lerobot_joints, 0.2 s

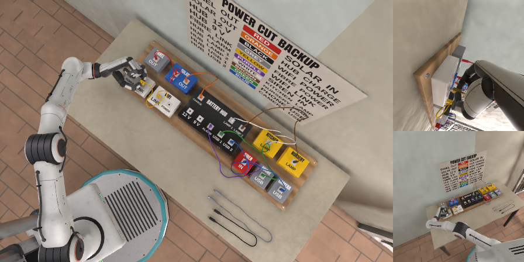R joints -64 67 60 -107 98 21, 586 463 75, 38 -85 -36, 92 39 4, 0, tips 25 52 154, 27 79 157, 9 64 89, -15 61 79, -31 60 72. Torso joints 487. Base. Camera 592 -3 1277, 7 13 -99, 86 -51 0
{"j1.pos": -63.6, "j2.pos": 66.9, "j3.pos": 59.9, "j4.pos": -107.0, "j5.pos": 98.0, "j6.pos": 21.0, "grip.pos": 0, "thumb_x.pos": 24.9, "thumb_y.pos": 51.7, "thumb_z.pos": 154.1, "index_x.pos": 26.8, "index_y.pos": 79.5, "index_z.pos": 156.5, "middle_x.pos": 9.3, "middle_y.pos": 64.2, "middle_z.pos": 88.8, "ring_x.pos": -14.6, "ring_y.pos": 60.6, "ring_z.pos": 79.1, "little_x.pos": -31.2, "little_y.pos": 59.9, "little_z.pos": 71.8, "t1.pos": 487.2, "forward.pos": 0.0, "left.pos": 0.0, "turn_left.pos": 0.0}

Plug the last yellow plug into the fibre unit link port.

{"j1.pos": -63.6, "j2.pos": 67.1, "j3.pos": 59.8, "j4.pos": -107.0, "j5.pos": 98.0, "j6.pos": 21.2, "grip.pos": 0, "thumb_x.pos": 27.1, "thumb_y.pos": 60.6, "thumb_z.pos": 150.7, "index_x.pos": 28.0, "index_y.pos": 70.7, "index_z.pos": 152.1, "middle_x.pos": 9.3, "middle_y.pos": 64.2, "middle_z.pos": 88.7, "ring_x.pos": -14.2, "ring_y.pos": 60.4, "ring_z.pos": 79.5, "little_x.pos": -30.5, "little_y.pos": 59.8, "little_z.pos": 71.8, "t1.pos": 487.2, "forward.pos": -0.2, "left.pos": -0.1, "turn_left.pos": 0.0}
